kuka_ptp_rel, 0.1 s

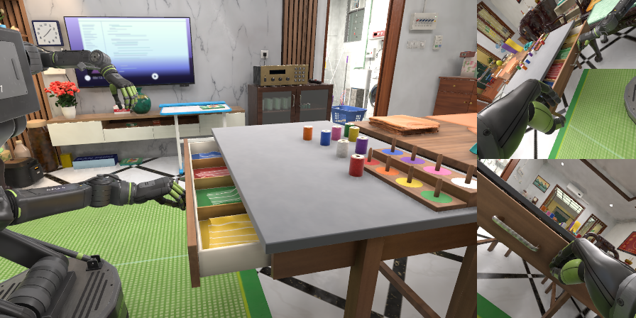R joints 24 37 -66 96 -47 -41 97, 521 -123 651, 61 12 -79, 77 15 62, 0, tips 15 43 124, 22 52 126, 5 47 123, -12 48 121, -28 53 109. L joints 90 112 -91 131 108 -51 -29, 303 357 880, 7 -6 -100, -76 65 -9, 30, tips 15 -25 124, 21 -69 126, 4 -69 125, -12 -69 122, -28 -72 109. Torso joints 309. Base. Camera 567 -856 1041, 17 93 -33, 98 -18 -2

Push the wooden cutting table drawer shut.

R: PTP_REL {A1 1.12, A2 -1.03, A3 0.39, A4 -2.31, A5 0.48, A6 1.44, A7 -0.05}
L: GRIP(29.5)
